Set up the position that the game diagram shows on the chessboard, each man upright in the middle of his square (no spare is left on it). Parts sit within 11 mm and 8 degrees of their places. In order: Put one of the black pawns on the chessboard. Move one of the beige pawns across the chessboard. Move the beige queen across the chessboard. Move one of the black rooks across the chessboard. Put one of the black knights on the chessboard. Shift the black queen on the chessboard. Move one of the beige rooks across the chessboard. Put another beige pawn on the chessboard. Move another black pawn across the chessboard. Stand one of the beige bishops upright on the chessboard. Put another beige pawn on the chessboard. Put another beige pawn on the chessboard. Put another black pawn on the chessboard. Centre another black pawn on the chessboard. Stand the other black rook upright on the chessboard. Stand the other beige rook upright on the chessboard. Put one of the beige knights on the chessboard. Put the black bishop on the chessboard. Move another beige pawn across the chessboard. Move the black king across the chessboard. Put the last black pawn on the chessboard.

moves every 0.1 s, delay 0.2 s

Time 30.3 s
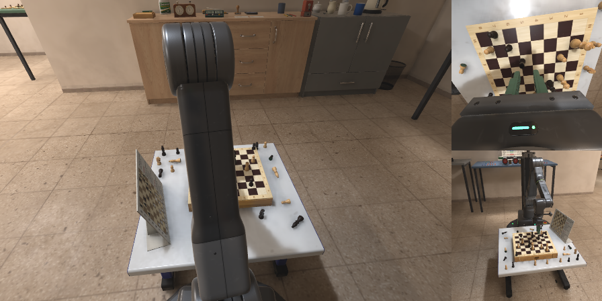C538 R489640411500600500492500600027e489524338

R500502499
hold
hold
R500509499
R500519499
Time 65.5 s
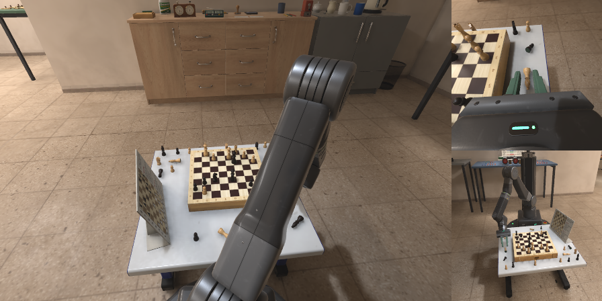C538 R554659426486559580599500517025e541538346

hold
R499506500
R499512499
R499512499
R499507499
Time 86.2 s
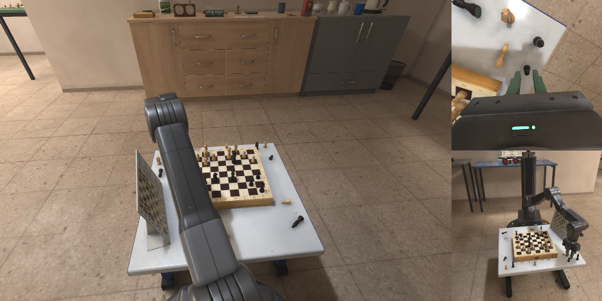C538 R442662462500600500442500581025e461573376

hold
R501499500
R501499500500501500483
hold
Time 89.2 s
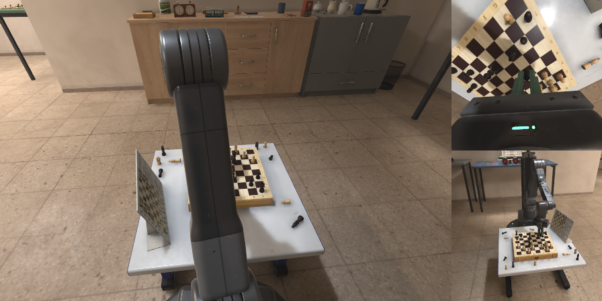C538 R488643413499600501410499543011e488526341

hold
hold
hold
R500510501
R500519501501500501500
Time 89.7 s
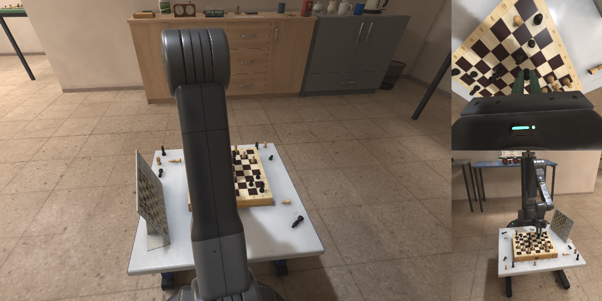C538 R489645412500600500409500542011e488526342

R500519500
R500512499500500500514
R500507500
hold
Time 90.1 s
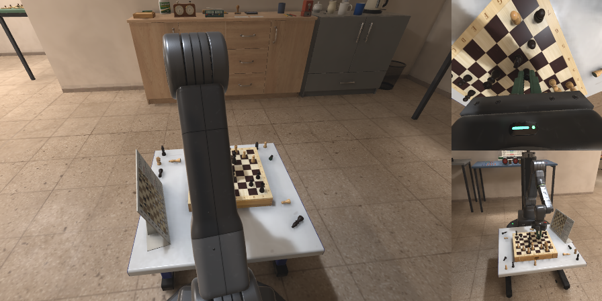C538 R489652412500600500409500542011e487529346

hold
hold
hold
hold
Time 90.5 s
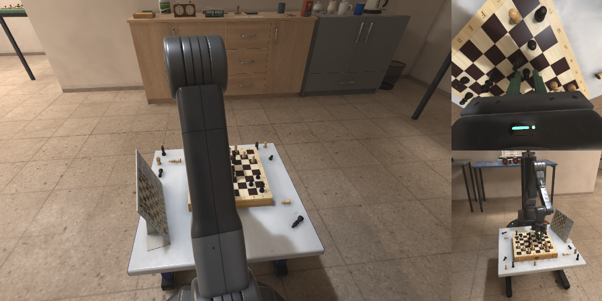C538 R489653412500600500409500542025e487529347

R500499499
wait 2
R500486500
R499473499
R494465492501505500500
R488466483500510500500
R482484476500515500500
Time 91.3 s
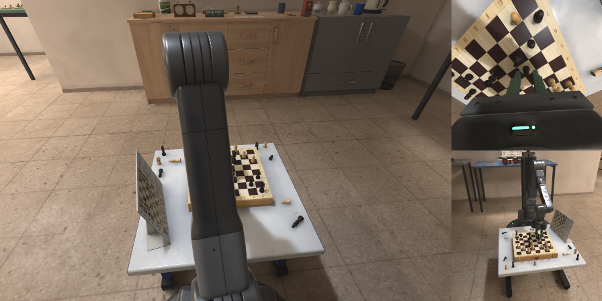C538 R488645412500600500410500543025e487525340

R479506474500517500500
R485515481500512500500
R493514491500506501500
R498509497
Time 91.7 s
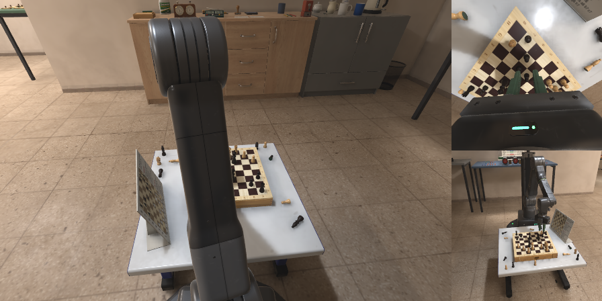C538 R480641402500600501421500561025e485521333

hold
hold
hold
R501509499
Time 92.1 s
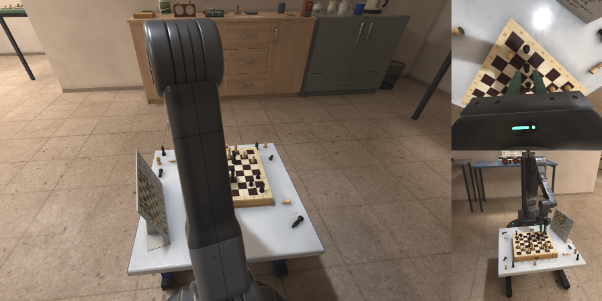C538 R479645401499600500423499564025e485522334

R501519499500500499500
R500519500
R500513500
R500506499
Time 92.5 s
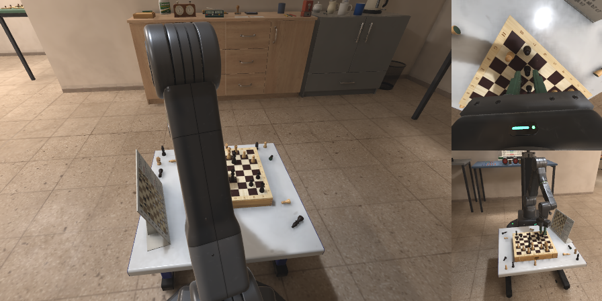C538 R480651401500600500423500564025e483524338

hold
R500499500
R501499500500500500483
hold
hold
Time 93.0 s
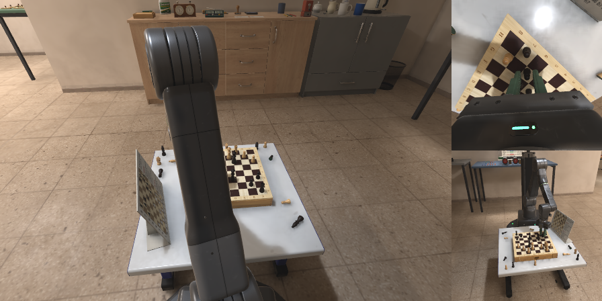C538 R480653401500600500423500564025e483525339

hold
hold
hold
hold
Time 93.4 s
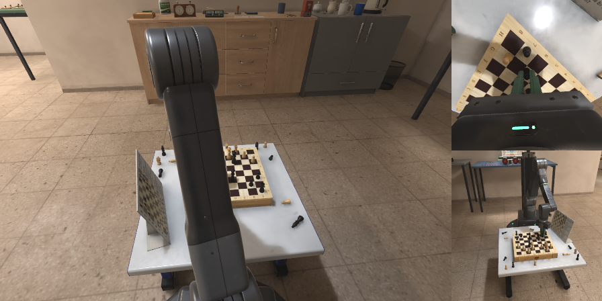C538 R480652401500600500423500564011e483525339

R500500499500500500495
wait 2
R500493500500503501500
R501487502500507501500
R503488504500513500500
R504493504500516500500
R503495503500513500500
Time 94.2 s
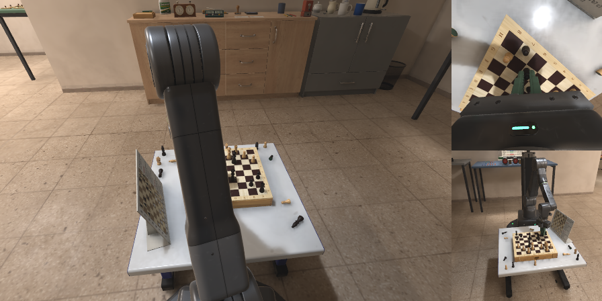C538 R480649402500600500428500570011e484524337

R502496502500509500500
hold
hold
hold
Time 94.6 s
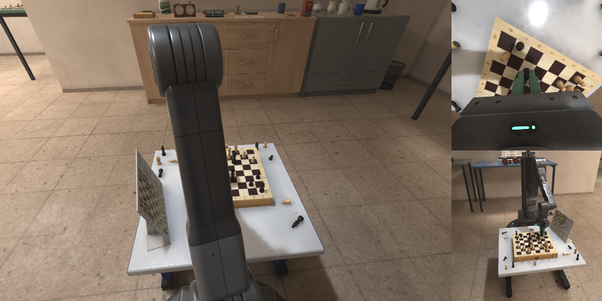C538 R481647403500600500442500581011e484524337

R500506500500501500500
R500512500
R500512499
R500508499501500500514
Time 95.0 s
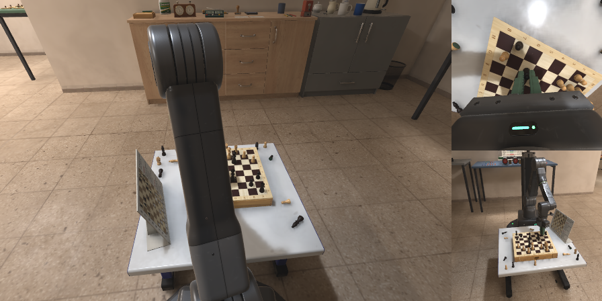C538 R481649403500600500442500582011e484525339

R500504500
hold
hold
hold
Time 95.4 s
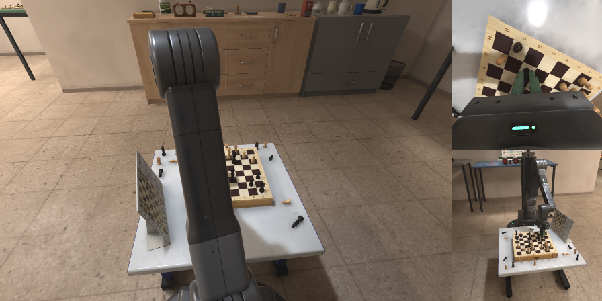C538 R481653403500600500442500582015e483526340

hold
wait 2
R498485496500498500500
R493473491500494500500
R483473481500487500500
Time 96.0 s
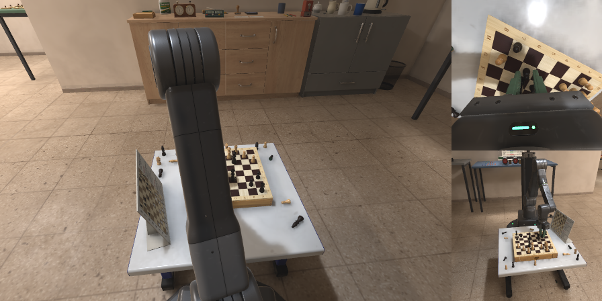C538 R481650403500600500441500581025e484525338

R477483474500481500500
R481495478500485500500
R489505487500492500500
R495506495499496500500
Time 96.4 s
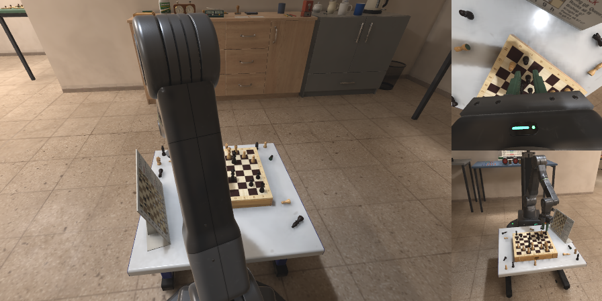C538 R473643394500600501425500567025e483520328

hold
hold
hold
R501510500
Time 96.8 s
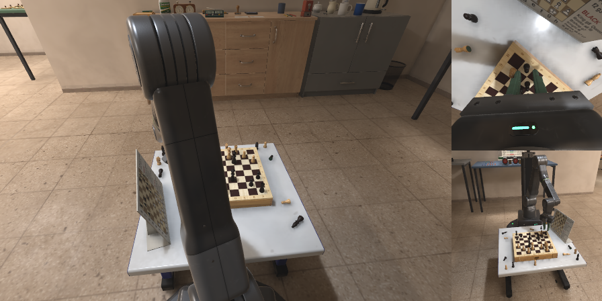C538 R471645393500600500423500564025e482520329

R501519500
R500519500
R500513499
R500506499
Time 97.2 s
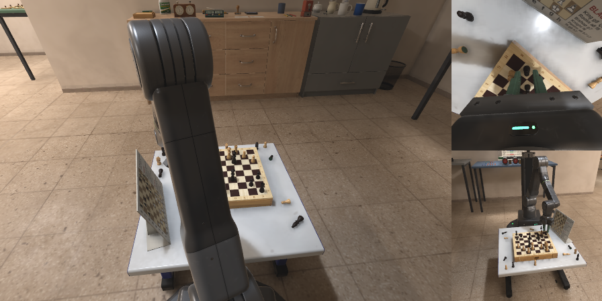C538 R471651393500600500423500564025e480522333

hold
hold
R501500499501500500483
hold
R500499500
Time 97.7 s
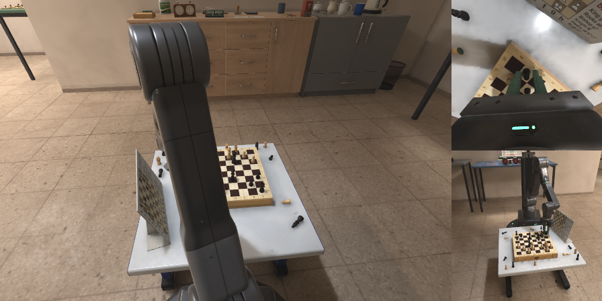C538 R471653393500600500423500564025e479523334

hold
hold
hold
R501499499500500500495
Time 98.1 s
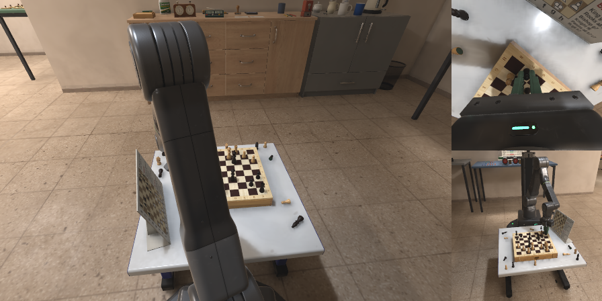C538 R472652393500600500423500564011e479523334

hold
hold
R500500500
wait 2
R504495501
R507492503
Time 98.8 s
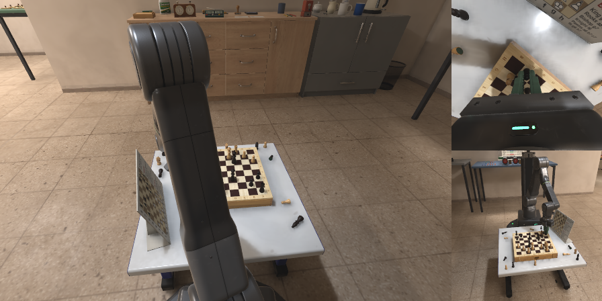C538 R472653393500600500423500564011e479523334

R505494502
hold
hold
R500503500
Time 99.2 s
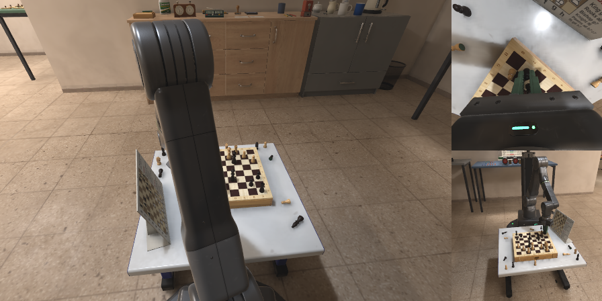C538 R473651394500600500423500564011e481522333

R500507500500500500514
hold
R501501499
hold
hold
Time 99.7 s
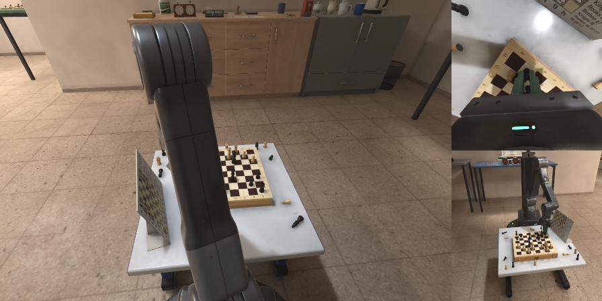C538 R473653394500600500423500564011e480523334

hold
hold
hold
R499486500
R496473502499498500500
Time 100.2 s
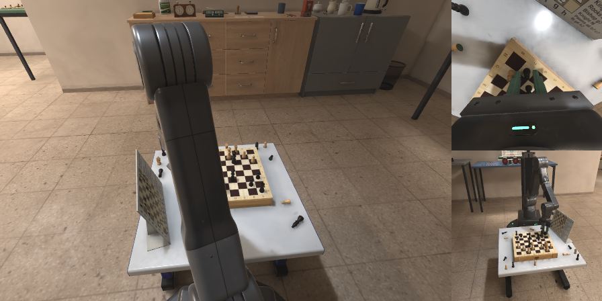C538 R473653394500600500423500564025e480523334

R485471509494492500500
R472477516490485500500
R464488521487481501500
R461497523486480502500
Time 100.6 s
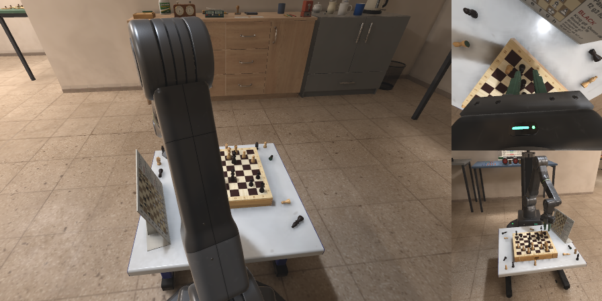C538 R467642398501600492416505554025e479523333

R460501524486480503500
R460501523486480504500
R460501523485480505500
R461502523485481506500
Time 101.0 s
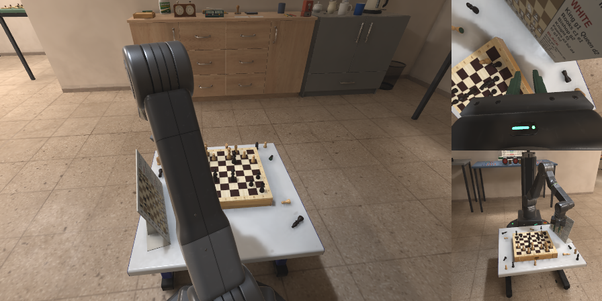C538 R449641408503596472403510524025e468536349

R463509522486483507500
R466518520488484507500
R477531514492489505500
R489540507496495503500
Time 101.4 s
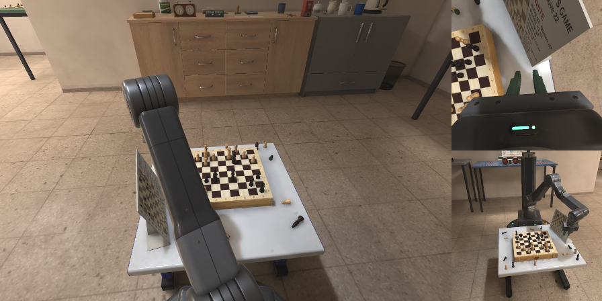C538 R433645418505588453400503495025e457557364

R496534502
R499522500500500501500
R501510499
hold
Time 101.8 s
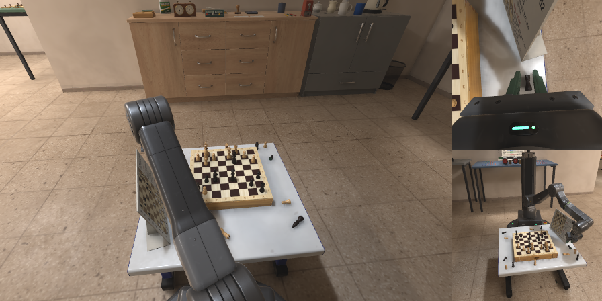C538 R429659420505586450400500490025e453568370

hold
R500499500
R500500500
R500506501
R501511502
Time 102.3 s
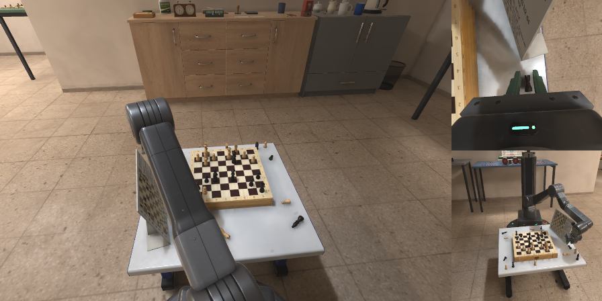C538 R430660420505586450400500490025e453568370

R501511501
R501508500
R501506499
R500503500
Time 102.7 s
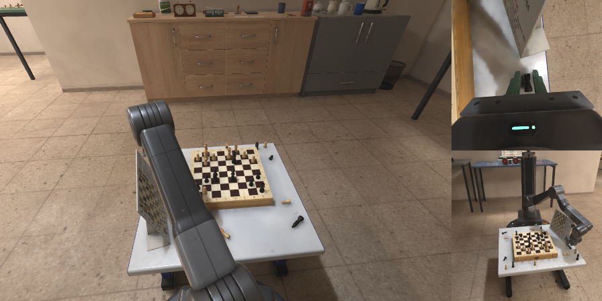C538 R430665420505586450400500490025e453571371

R500501500
hold
hold
R500498500500500500483
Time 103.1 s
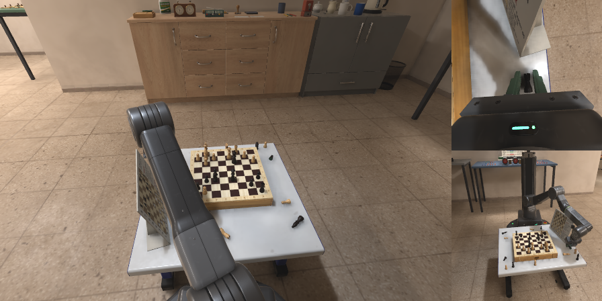C538 R430666420505586450400500490025e453572371

hold
R501499499
hold
hold
R500499500
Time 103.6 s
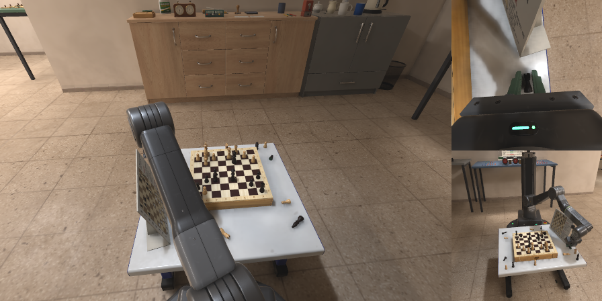C538 R430666420505586450400500490013e453572371

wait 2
R501487499
R501473499
R503460498501502499500
R508455494502505499500
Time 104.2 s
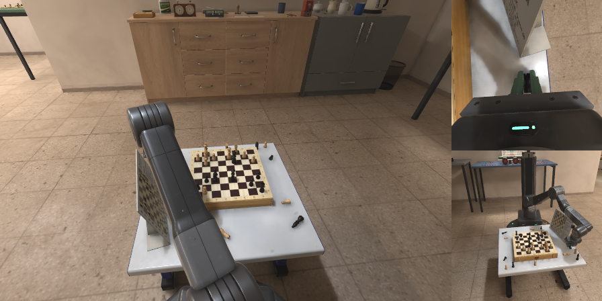C538 R430663420505586450400500490012e453569370

R518460487504510499500
R527473480505515498500
R532486476506519497500
R534495475506521498500
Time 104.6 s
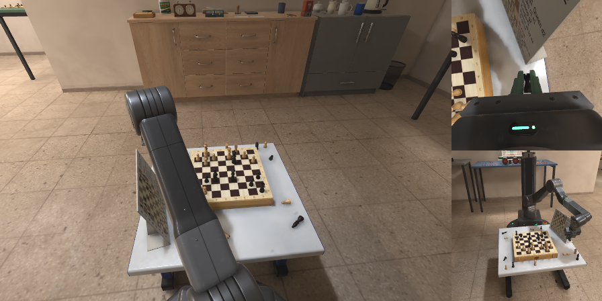C538 R435646416501589454400502502012e461551362

R534498475505522499500
R535499475505522499500
R535499475504522499500
R535498475504522499500
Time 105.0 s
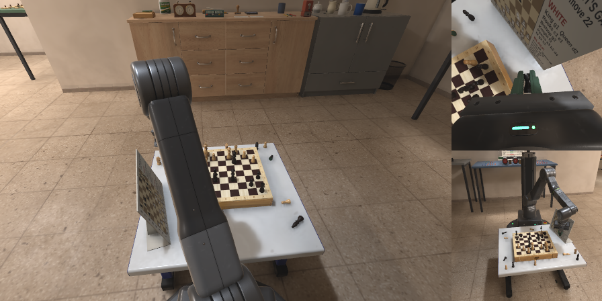C538 R450644406489592463406503534012e473535351

R535498475503522500500
R534498474502522501500
R534499474502522502500
R535499475501522502500
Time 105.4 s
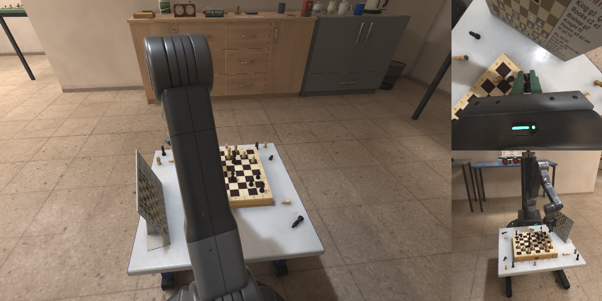C538 R465644395478594473423500564012e484525340

R535498475500522502500
R534498475500521503500
R534498475499521504500
R535499475498522505500
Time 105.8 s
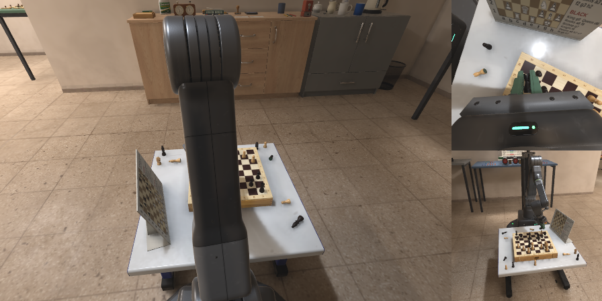C538 R480643384467593484449497586012e495519329

R535499474498522505500
R534500474498521505500
R532508476497519505500
R529519479497517505500
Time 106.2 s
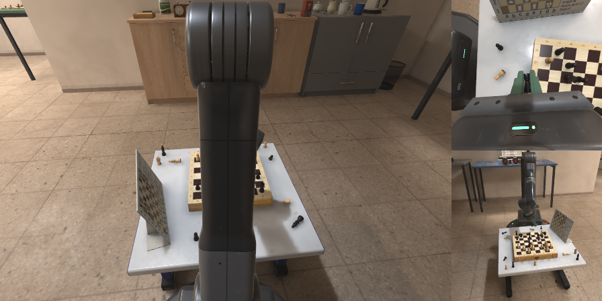C538 R496643372456590495481496598013e504516321

R519531486497511504500
R509538493498505502500
R502532498
R500520500
